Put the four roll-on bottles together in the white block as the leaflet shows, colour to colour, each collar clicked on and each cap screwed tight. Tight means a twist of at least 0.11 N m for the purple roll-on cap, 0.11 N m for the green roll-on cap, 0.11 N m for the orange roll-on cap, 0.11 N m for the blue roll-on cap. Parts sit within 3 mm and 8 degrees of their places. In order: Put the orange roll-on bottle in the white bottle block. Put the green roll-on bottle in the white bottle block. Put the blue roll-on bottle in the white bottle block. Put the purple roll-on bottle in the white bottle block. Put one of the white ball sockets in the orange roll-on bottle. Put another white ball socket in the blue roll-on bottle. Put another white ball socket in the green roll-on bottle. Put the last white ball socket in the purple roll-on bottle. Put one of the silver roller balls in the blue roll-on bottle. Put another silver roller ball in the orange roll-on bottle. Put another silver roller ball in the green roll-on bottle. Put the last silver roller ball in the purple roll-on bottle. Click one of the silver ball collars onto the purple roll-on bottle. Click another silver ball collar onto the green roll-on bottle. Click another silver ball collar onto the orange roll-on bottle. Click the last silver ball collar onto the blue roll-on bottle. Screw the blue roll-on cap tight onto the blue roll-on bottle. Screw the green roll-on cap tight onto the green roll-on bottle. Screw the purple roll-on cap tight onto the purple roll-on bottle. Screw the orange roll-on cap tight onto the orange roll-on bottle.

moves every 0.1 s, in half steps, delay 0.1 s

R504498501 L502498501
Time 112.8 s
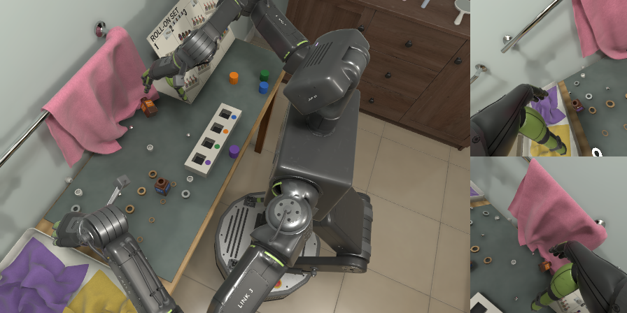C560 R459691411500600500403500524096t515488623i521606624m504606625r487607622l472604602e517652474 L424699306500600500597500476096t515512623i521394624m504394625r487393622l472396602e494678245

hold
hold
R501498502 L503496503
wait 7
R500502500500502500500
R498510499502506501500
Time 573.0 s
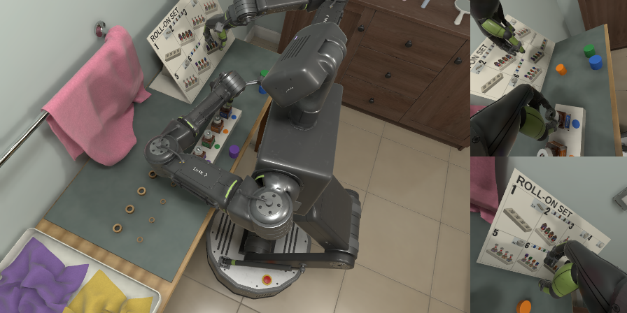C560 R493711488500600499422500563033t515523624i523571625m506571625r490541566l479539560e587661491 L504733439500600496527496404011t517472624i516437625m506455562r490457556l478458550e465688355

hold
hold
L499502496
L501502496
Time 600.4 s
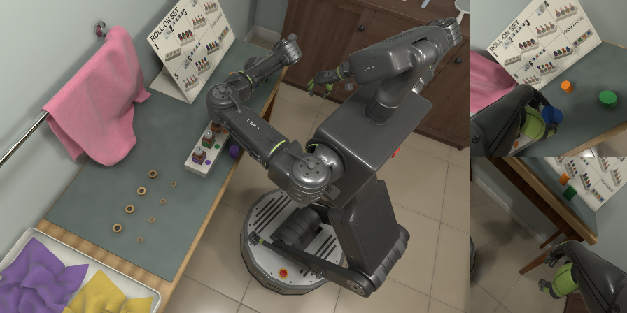C560 R606777491500600500403500525033t515523624i523571625m506571625r490541566l479539560e681676473 L528729462500600500593500463018t515475624i516430625m506455563r490458556l478459551e500680395

L470474465498468499500e491462494
L465476466498468499500e492462492
L461476467499466502500e490458489
L458484462499466502500e486460484
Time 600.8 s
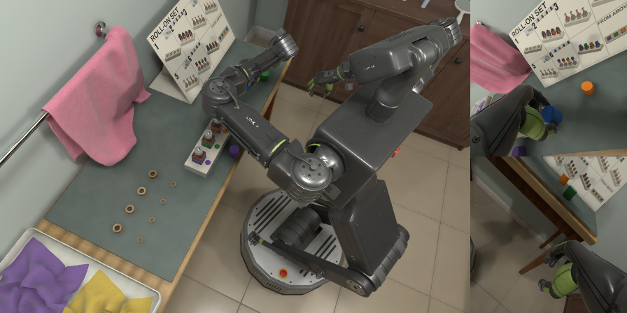C560 R606777491500600500403500525033t515523624i523571625m506571625r490541566l479539560e681675473 L521724455500600500599500487018t515475624i516430625m506455563r490458556l478459551e497672392

L458490456500468500500e483458479
L454496453500470500500e482456475
L452500452498472499500e484458473
L459498458498474499500e488462476
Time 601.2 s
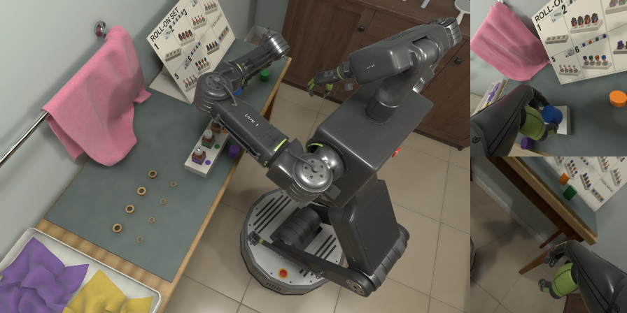C560 R606778491500600500403500525033t515523624i523571625m506571625r490541566l479539560e681675473 L512722446499600501599501511018t515475624i516430625m506455563r490458556l478459551e494663388

L468502465500478500500e492472483
L481506478500486500500
L490508489
L497506495
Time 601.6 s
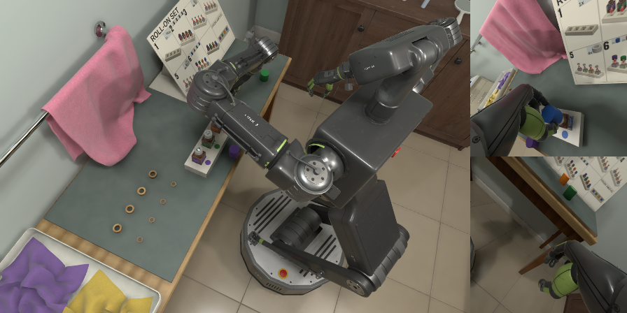C560 R606777491500600500403500525033t515523624i523571625m506571625r490541566l479539560e681675473 L505723440500600500596500527018t515475624i516430625m506455563r490458556l478459551e491657383

L499504496500500500500
L499506496
L499506496
L499506496
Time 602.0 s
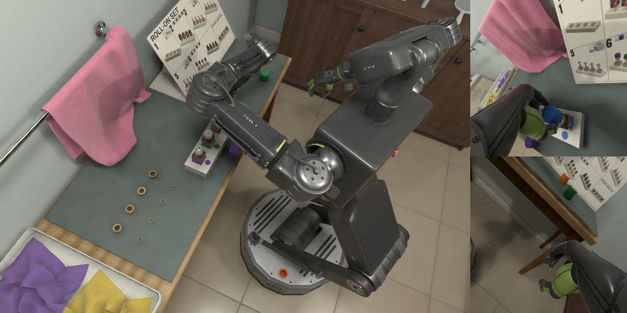C560 R606777491500600500403500525033t515523624i523571625m506571625r490541566l479539560e681675473 L504725439500600500596500527018t515475624i516430625m506455563r490458556l478459551e491658383

L501506496
hold
hold
hold
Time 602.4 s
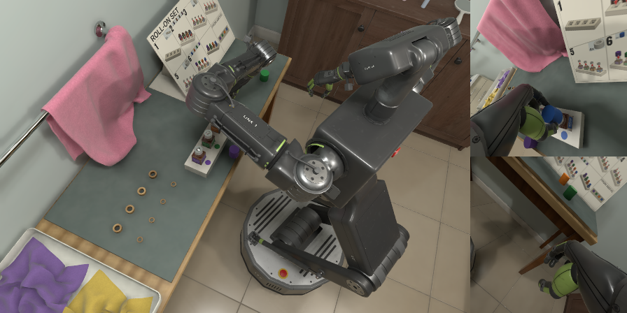C560 R606777491500600500403500525033t515523624i523571625m506571625r490541566l479539560e681675473 L504726439500600500596500527018t515475624i516430625m506455563r490458556l478459551e490659383

L501500496
L502502494
L502502494
hold
L499500496
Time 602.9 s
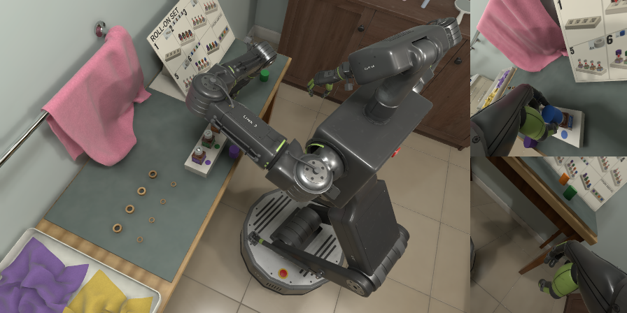C560 R606777491500600500403500525033t515523624i523571625m506571625r490541566l479539560e681675473 L505727438500600500596500527018t515475624i516430625m506455563r490458556l478459551e490659383

hold
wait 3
L501500498
L501504496
L499508496
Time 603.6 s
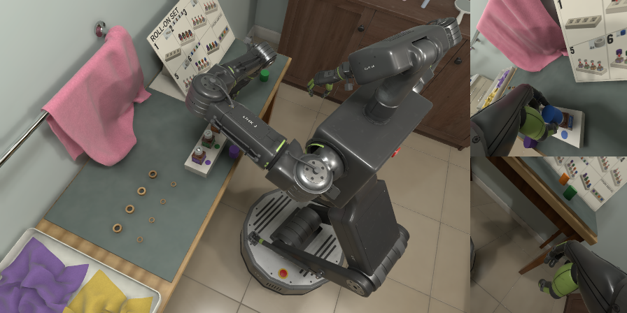C560 R606777491500600500403500525033t515523624i523571625m506571625r490541566l479539560e681675473 L505727438500600500596500527018t515475624i516430625m506455563r490458556l478459551e490659383

L499508496
L501508498
L501508498
L501510498
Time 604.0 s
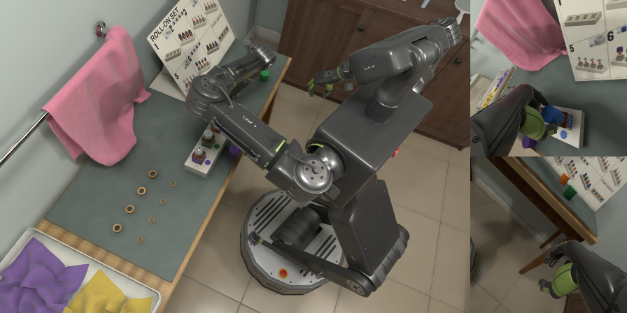C560 R606777491500600500403500525033t515523624i523571625m506571625r490541566l479539560e681675473 L504729438500600500596500527018t515475624i516430625m506455563r490458556l478459551e490661383

L499510496
L499508496
L499508496e503498503
L501510496
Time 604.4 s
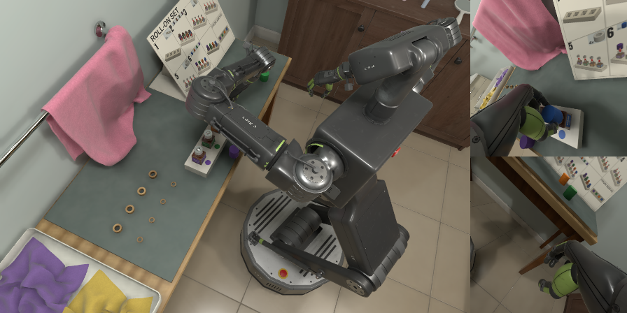C560 R606777491500600500403500525033t515523624i523571625m506571625r490541566l479539560e681675473 L504732438500600500596500527018t515475624i516430625m506455563r490458556l478459551e490662383

L501506496
L501504498
hold
L499498498
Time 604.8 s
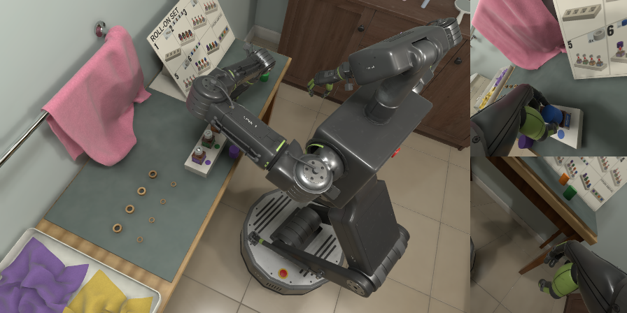C560 R606777491500600500403500525033t515523624i523571625m506571625r490541566l479539560e681675473 L505733438500600500596500527018t515475624i516430625m506455563r490458556l478459551e490662384

hold
hold
L501500496t502486497r500499500
hold
